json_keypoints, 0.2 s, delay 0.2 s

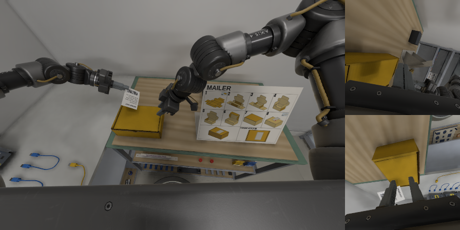R 437 46 207, 14 52 -84, -99 11 -9, 30. L 588 230 200, 8 -87 -48, 3 -48 88, 0. Base. Head -1 54. Camera 123 -1 606, 58 -1 -81, -2 -100 0
{"right": {"points": [420.6, -16.3, 307.7, 461.9, 43.2, 208.9, 412.4, 48.9, 204.3]}, "left": {"points": [577.9, 334.5, 257.7, 588.0, 224.8, 209.1, 587.3, 234.5, 191.2]}, "base": [0.0, 0.0, 0.000], "head": [-0.020, 0.951]}

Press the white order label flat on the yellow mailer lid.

{"right": {"points": [433.2, 0.8, 293.9, 473.3, 58.3, 192.3, 415.7, 64.0, 189.4]}, "left": {"points": [558.9, 300.2, 244.3, 560.1, 189.6, 196.2, 560.1, 201.5, 175.0]}}
